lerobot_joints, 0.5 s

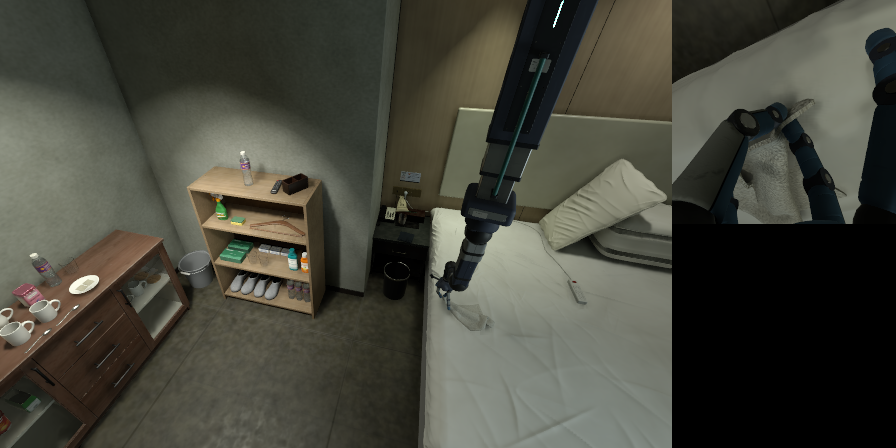R joints -10 -1 71 -1 -70 69, 264 49 29, 0 0 -100, 53 -85 0, 0, tips 0 -7 149, 90 0 145, -2 8 148, -101 0 140. Torso joints 474. Base. Camera -1162 105 1529, 72 35 -60, 43 -90 0
{"j1.pos": -10.2, "j2.pos": -0.7, "j3.pos": 70.9, "j4.pos": -0.7, "j5.pos": -69.9, "j6.pos": 69.0, "grip.pos": 0, "thumb_x.pos": 0.0, "thumb_y.pos": -7.1, "thumb_z.pos": 149.0, "index_x.pos": 89.6, "index_y.pos": -0.1, "index_z.pos": 145.1, "middle_x.pos": -1.9, "middle_y.pos": 8.1, "middle_z.pos": 147.9, "ring_x.pos": -100.5, "ring_y.pos": -0.1, "ring_z.pos": 140.4, "t1.pos": 474.2, "forward.pos": 0.0, "left.pos": 0.0, "turn_left.pos": 0.0}

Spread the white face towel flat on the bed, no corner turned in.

{"j1.pos": -10.3, "j2.pos": -0.7, "j3.pos": 70.8, "j4.pos": -0.3, "j5.pos": -70.0, "j6.pos": 68.7, "grip.pos": 0, "thumb_x.pos": 0.0, "thumb_y.pos": 25.8, "thumb_z.pos": 124.8, "index_x.pos": 90.2, "index_y.pos": -0.1, "index_z.pos": 145.3, "middle_x.pos": 0.0, "middle_y.pos": -33.1, "middle_z.pos": 112.9, "ring_x.pos": -101.5, "ring_y.pos": -0.1, "ring_z.pos": 139.3, "t1.pos": 474.2, "forward.pos": 79.7, "left.pos": 79.8, "turn_left.pos": -17.4}
